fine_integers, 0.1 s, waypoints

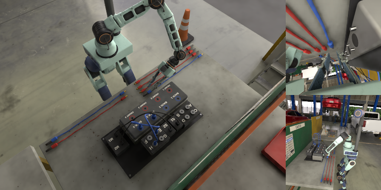R 374 104 68, -1 -82 -57, 100 -1 -1, 28. Base. Camera 881 -370 1161, -39 31 -87, 63 78 -1
37425,10439,6769,16518,16412,-8644,2800,0,0,0

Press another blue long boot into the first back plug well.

37490,10499,6909,16527,16430,-8618,2803,13,-18,-1
